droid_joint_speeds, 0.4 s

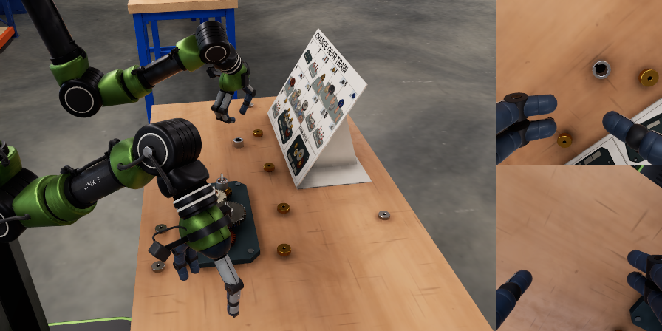R joints 20 0 122 -21 -87 -152, 453 -398 131, 0 -1 -100, -59 81 -1, 92, tips 0 -55 146, 12 54 147, -12 54 147. L joints -7 8 109 -30 -89 -136, 542 221 107, 0 -1 -100, 71 70 -1, 38, tips 0 29 129, 12 -27 130, -12 -26 130. Torso joints 715. Base. Camera 469 -949 698, 7 84 -53, 99 -10 -2

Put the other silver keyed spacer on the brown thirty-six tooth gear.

[0.00, 0.00, 0.00, 0.00, 0.00, 0.00, 0.27, 0.000, 0.000, 0.000, 0.000, 0.000, 0.000, 0.000, 0.000, 0.000, 0.09, -0.04, -0.25, -0.06, 0.20, 0.24, 0.70, 0.000, 0.000, 0.000, 0.000, 0.000, 0.000, 0.000, 0.000, 0.000, 0.000, 0.000, 0.000, 0.000]
